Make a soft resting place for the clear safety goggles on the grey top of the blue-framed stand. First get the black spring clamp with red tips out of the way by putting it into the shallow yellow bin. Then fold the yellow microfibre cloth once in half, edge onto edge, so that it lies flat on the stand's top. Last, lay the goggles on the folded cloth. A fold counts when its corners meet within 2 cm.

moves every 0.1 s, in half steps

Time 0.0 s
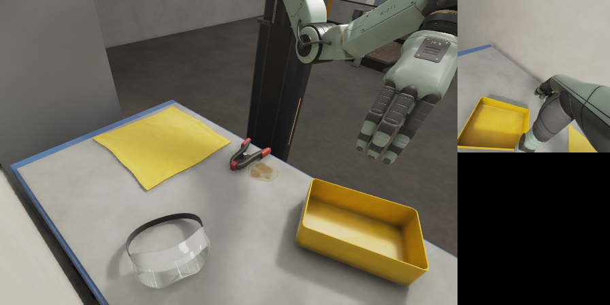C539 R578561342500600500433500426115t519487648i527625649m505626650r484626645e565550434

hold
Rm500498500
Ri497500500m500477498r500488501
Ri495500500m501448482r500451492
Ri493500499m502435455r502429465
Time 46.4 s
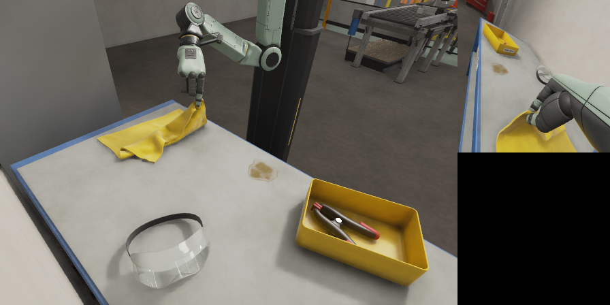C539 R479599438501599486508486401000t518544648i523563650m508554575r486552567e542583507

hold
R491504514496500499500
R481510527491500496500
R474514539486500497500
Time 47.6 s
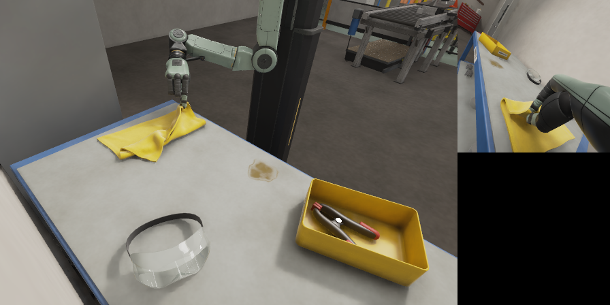C539 R464615458504590457508456410000t518544648i523563651m508554575r486552567e540583503

R481546527487500499500
R484540520489500500500
R489532513494500500500
R495516507
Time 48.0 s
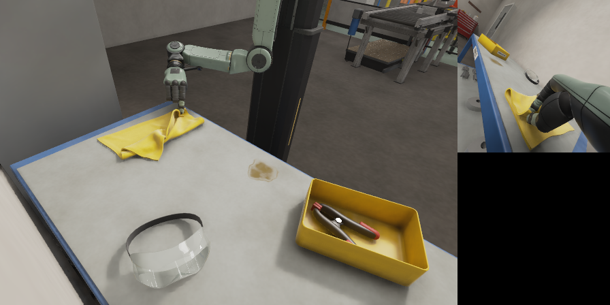C539 R461622462505586450507449414000t518545648i523563651m508554575r486552567e535583503

R499504502
hold
hold
Ri507465482
Rt504525490i504475489m500499503r500499503
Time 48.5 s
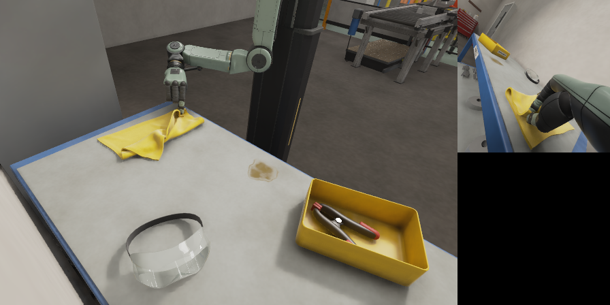C539 R461622462505587450507450414000t518545648i522563651m508554575r486552567e535584503

Rt502506497i500497497m500498509r500498506
Rt501493500i498514500m500499508r500497511
Rt501490500i497517500m500498510r500498510
Rt502489501i499514499m500500507
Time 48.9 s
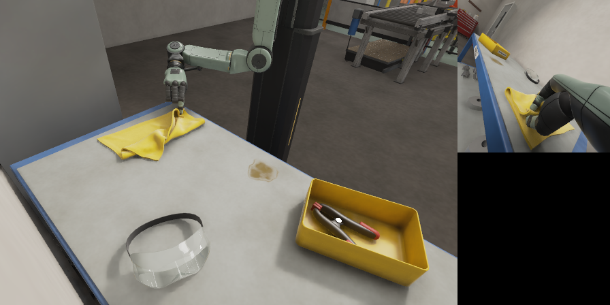C539 R461622462505587450507450414007t519538648i521576651m508552586r487548578e535584503

Rt501494501i499505500m500499504
Rt500499501i500499500m500501502
R499498502t500496500i500501500
R499484508t500492500i499504500
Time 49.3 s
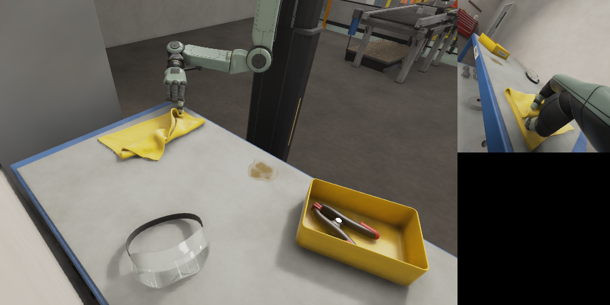C539 R461622462505587450507450414013t519534649i521579650m508552590r487548580e535583503

R498470516t500488500i499507500
R499462521t500493500
R498460523t500498500
R498458523
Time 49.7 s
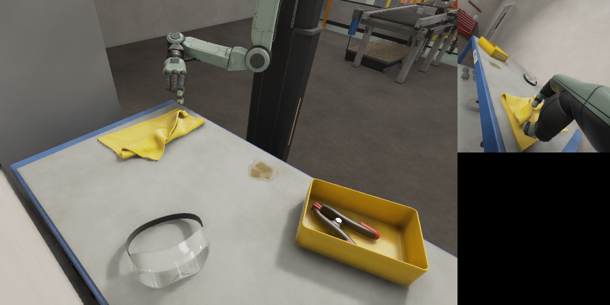C539 R460613467504587450507450414024t519526649i520585650m508553590r487548580e534584503

R499460519501502498500
R497476497506516489500t500499500i500502500
R494492472512532481500
R492498454517546479500
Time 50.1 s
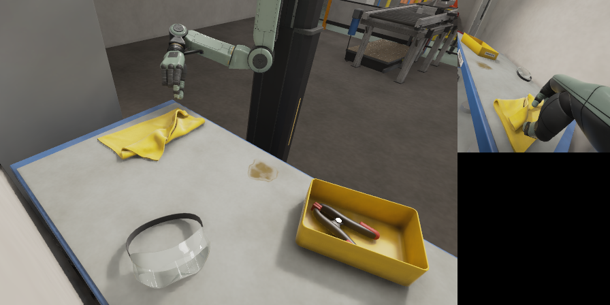C539 R459609465505589455488456411025t519525649i520587650m508553590r487548580e537583503

R489500444520554480500t500499500
R491500445521552484500
R491498450520548486500
R492498454519546490500
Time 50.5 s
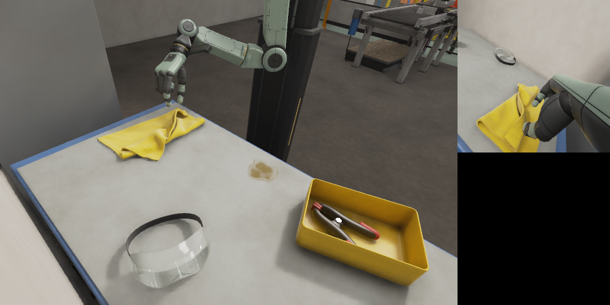C539 R457609454503595470450476417026t519525649i520587650m508553590r487548580e548583504

R492500459518542492500
R491498460520538493500
R491498460519536496500
R493500461515536501500
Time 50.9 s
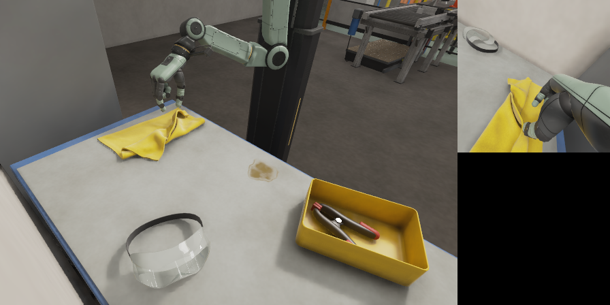C539 R455609447502598482429489430026t519525649i520587650m508553590r487548580e549582509

R495500462511536506500
R495500462508536507500
R495500462508538507500
R491500460506540507500
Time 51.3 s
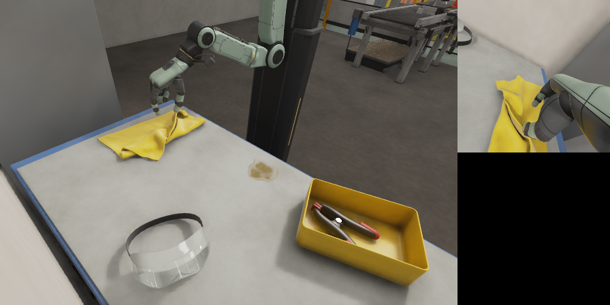C539 R453609438493599491411490456026t519525649i520587650m508553590r487548580e546582513

R490500458504542506500
R492500454502546505500
R492500452500550504500
R489502449498554506500
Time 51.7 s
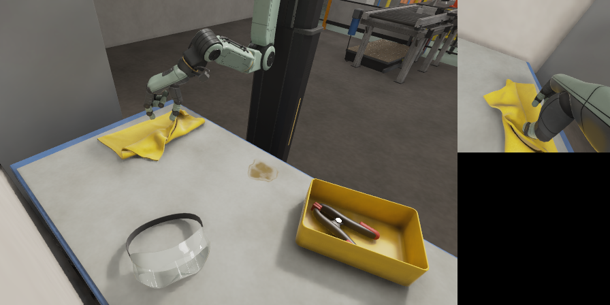C539 R451609428487599496401487491026t519525649i520587650m508553590r487548580e536583506

R489502444496558505500
R489500444494560504500
R489498444493560502500
R489500451494560500500
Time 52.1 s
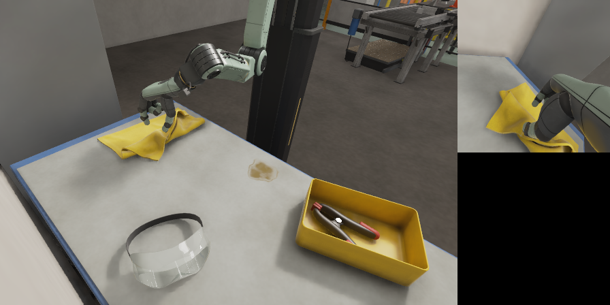C539 R449609416483598498408485537026t519525649i520587650m508553590r487548580e526582487

R490502458494560500500
R492502465492556499500
R492502471489550500500
R492510469491532501500
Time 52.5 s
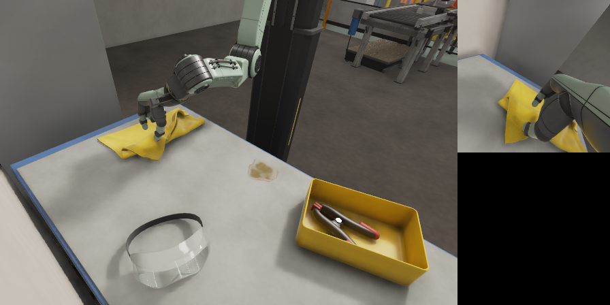C539 R447610408481598498431488571026t519525649i520587650m508553590r487548580e518576468

R494520466492512503500
R497518475
hold
hold
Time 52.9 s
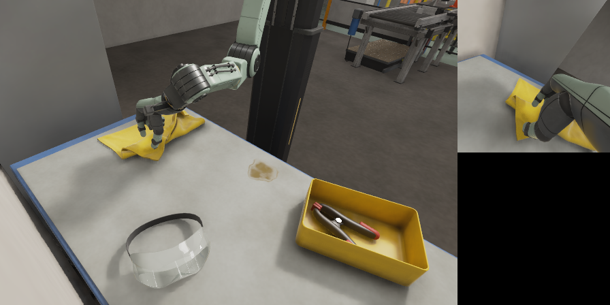C539 R446613404480598496433489573026t519525649i520587650m508553590r487548580e516574464

hold
R500504500505504504500
R503510499511508506500
R505514498515512510500
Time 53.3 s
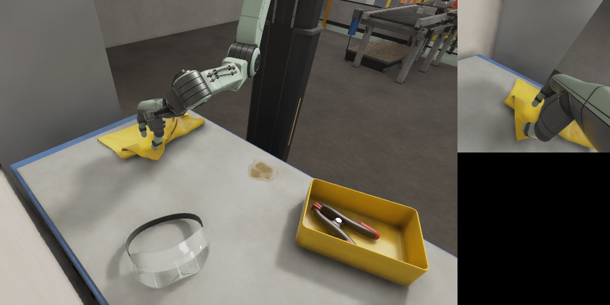C539 R446615404477597503436483575026t519525649i520587650m508553590r487548580e516573462

R505514498519514512500
R505514498517514511500
R503514499515512510500
R502516501511508506500
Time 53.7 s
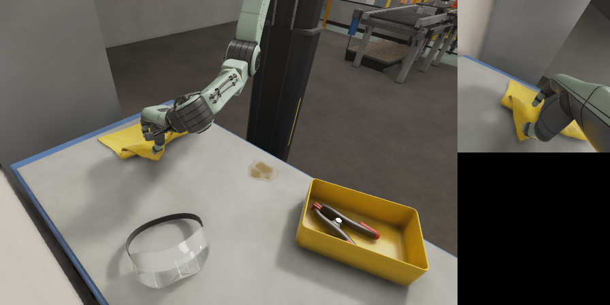C539 R447618405469594518446468578026t519525649i520587650m508553590r487548580e515569454

R504520501505504504500
R502520501
R500520500
R501516498
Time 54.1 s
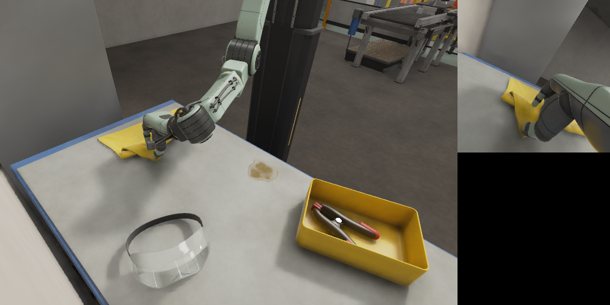C539 R447622405468593519447466578026t519525649i520587650m508553590r487548580e515567452

R503512497
R503508497499500497500
R504506495497500497500
R505506491492498493500t500496501
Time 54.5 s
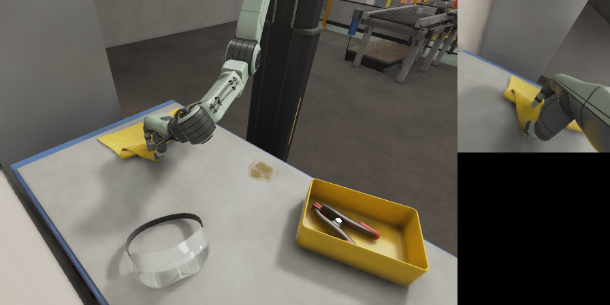C539 R448623404469594518447468578023t520528648i520587650m508553590r487548580e515567452

R508508490489496489500t500495501
R507508492485496488500t500493501
R504510495483498487500t499492501
R501510498482496487500
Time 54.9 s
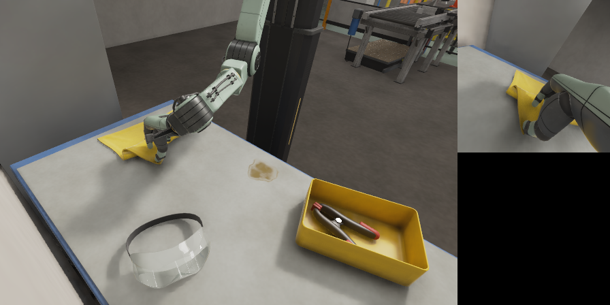C539 R450624401478598505442484580023t520528648i520587650m508553590r487548580e515569455

R500512500482496485500t498491501
R499512502485498488500
R499510502490498492500t498492501
R500510500
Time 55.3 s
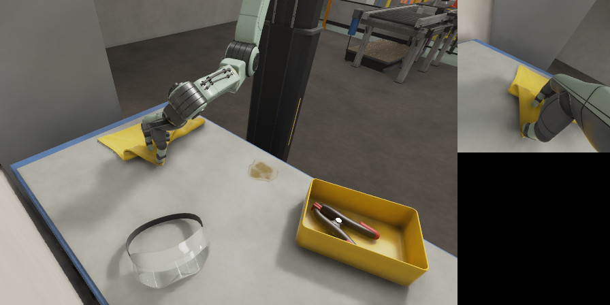C539 R449625401486599494440496580029t519522649i520587650m508553590r487548580e515572460

hold
Ri500501499
Rt499497500
R503510499t499498500
R504506495507500503500t499500500
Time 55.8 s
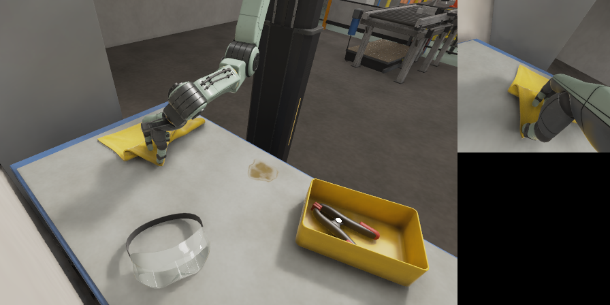C539 R450625401485599495440495580029t519523649i520588649m508553590r487548580e515572460

R505502491514502509500t500507499i500495500m500500498r500500499
R506502489t501514498i501488499m500499496r500500496
R507506492504500501500t502518496i502484497
R505508498494498493500t501512498i501489498m500500496r500500496
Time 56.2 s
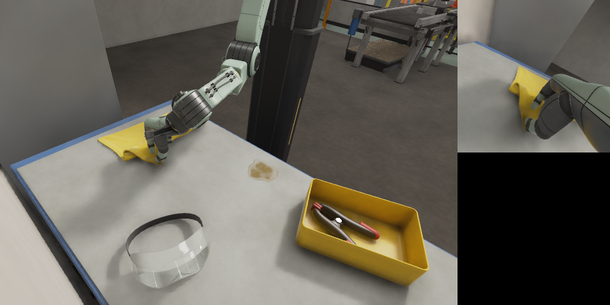C539 R451625399483598500441490580006t521538646i521575647m508552586r487548576e515570457

R502506501487498489500t500508499i501492499m500500496r500500497
R499504502490498492500t498489503i498509503m500500503r500500504
Rt499489503i499509503m500500506
Rt499493503i499505502
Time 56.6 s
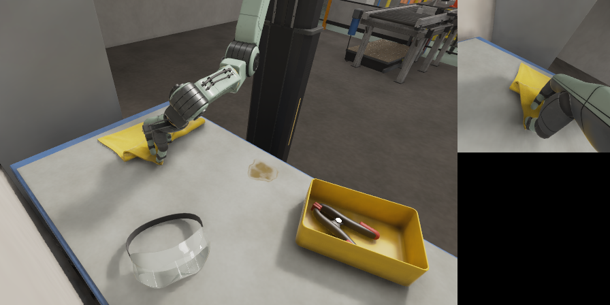C539 R451625399487599494440498580010t520536647i521579650m508552588r487548579e515571459

R500504500502500501500t500507499i501491498m500501501r500501500
Rt502521494i504477493m500500497r500500497
R500506500503500503500t503532487i506468487m500499496
Rt503526489m500500496r500500496
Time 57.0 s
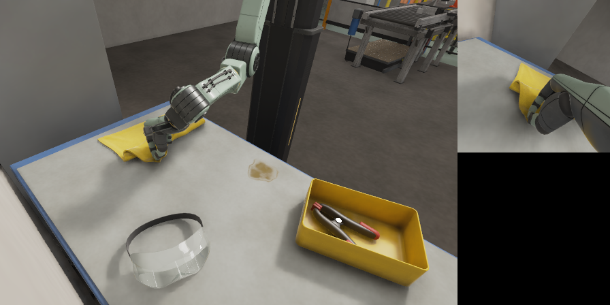C539 R451626399486599495440496580000t521550644i523562645m508552586r487548577e515571459

R501500498503502503500i503483492m500500496r500500497
Ri503482492m500500496r500500497
Rt503520491i503481491m500500496r500500497
Rt501521491i497481491m500500496r500501497
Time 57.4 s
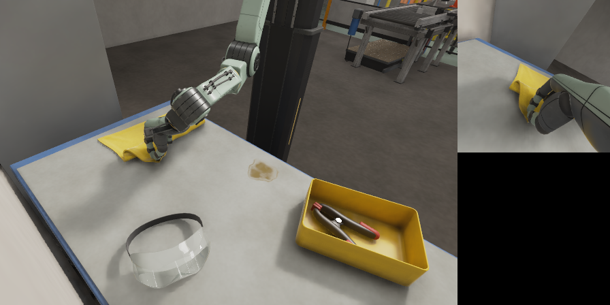C539 R451626399485599496441494580000t522551644i528562646m508552582r487549573e515571458

Ri499480490m500500496r500501497
Rt503522491i503478490m500500496r500501497
Rt504523490i503477489m500501497r500501497
Rt504523490
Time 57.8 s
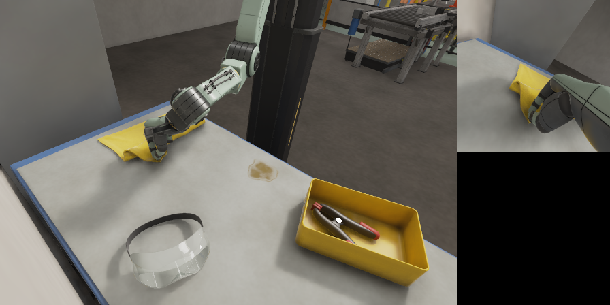C539 R451626399485599496441494580000t519551645i523563647m508553577r487550569e515571458

Rt504524489i504476488m500502499r500501498
Ri505476488r500501499
hold
Ri504475488
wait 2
R500498500506500502500t504521491i504478489m500500501r500500501
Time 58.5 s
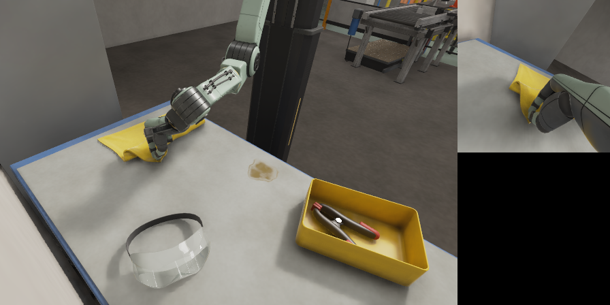C539 R451626399485599496441494580000t519551645i523563648m509554576r486551567e515571458

R501496498509500505500t502510497i501490496m500501504r500499505
R501498496507500505500t501492502i498507501m500497508r500500508
R501498498505502504500t501490503i498509502m500496509r500498510
Rt501486503i498511502m499499509r500498508
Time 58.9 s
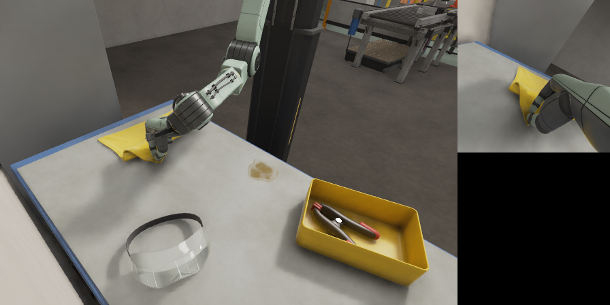C539 R451625399481598501441488580000t519546647i522567649m509552583r487550575e515570456

R501500498500500500500i499506502
Rt500487502i499506501m499502504
R501504498497500497500t500485501i499507500m500500502
Rt500482500i499509499
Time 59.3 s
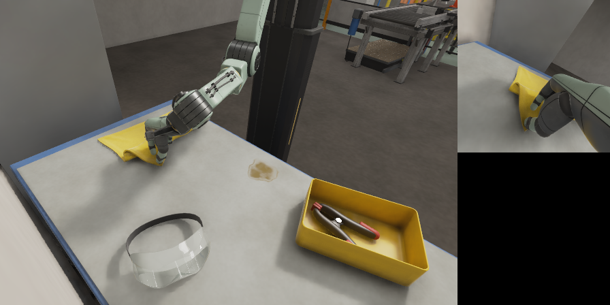C539 R452625398482598500441490580013t520533649i521577650m508553590r487548580e515570456

R502506501497498497500t500479500i499511500
R499508502490498492500t500481499i499509500
R499510504485498490500t499485499
R499510502490498492500
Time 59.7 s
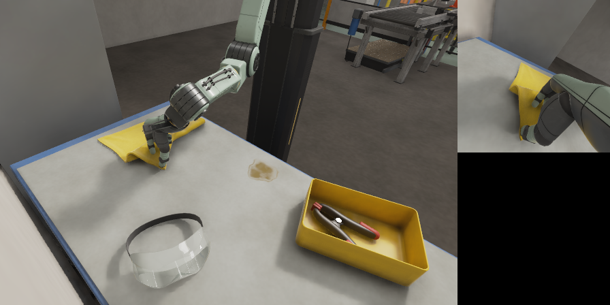C539 R452625399488599492440499580033t520517647i520585650m508552590r487548580e515571459

Rt499495500
Rt499506501i500496500m500500499r500500499
Rt501521499i502486497m500500497r500500497
Rt502533495i504474493m500499496r500500496
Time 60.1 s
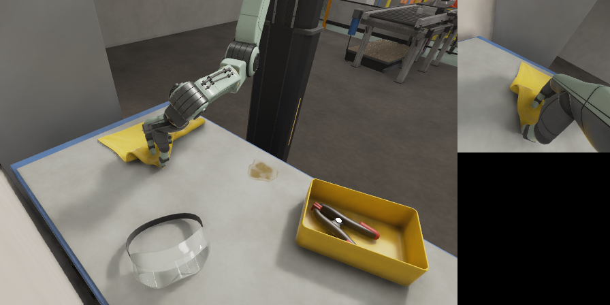C539 R452625398488599492440499580021t520525648i521578648m508552588r487548578e515572460

Rt502534493i504472491m500500496
Rt501519496i502485496m500500496r500500497
Rt500504500i500498501m500500496r500500497
Rt500502500i500499501m500500496r500500497
